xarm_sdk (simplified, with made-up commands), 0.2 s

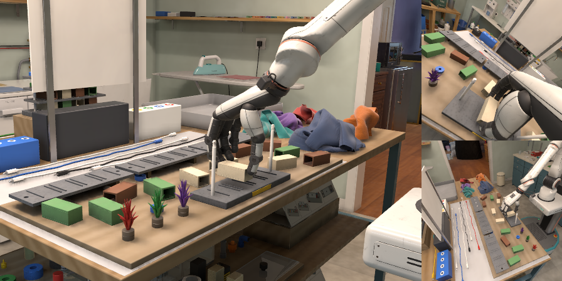R 526 88 930, 0 0 -100, 100 1 0, 70, tips 22 20 177, 30 111 178, 6 112 178, -18 105 173, -39 108 155. Base. Camera -74 975 1233, 59 -78 -23, -79 -61 3
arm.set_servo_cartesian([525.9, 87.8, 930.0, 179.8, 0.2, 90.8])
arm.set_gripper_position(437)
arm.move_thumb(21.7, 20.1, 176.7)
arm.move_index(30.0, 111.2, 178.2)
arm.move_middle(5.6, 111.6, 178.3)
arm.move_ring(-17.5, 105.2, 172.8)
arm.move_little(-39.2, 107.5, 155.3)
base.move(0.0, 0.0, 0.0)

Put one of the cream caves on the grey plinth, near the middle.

arm.set_servo_cartesian([522.5, 85.4, 925.9, 179.8, 0.2, 90.8])
arm.set_gripper_position(341)
arm.move_thumb(22.5, 33.5, 175.5)
arm.move_index(30.0, 103.5, 177.3)
arm.move_middle(5.6, 105.7, 177.2)
arm.move_ring(-17.6, 105.0, 172.7)
arm.move_little(-39.1, 107.4, 155.3)
base.move(-0.1, 0.0, 0.0)
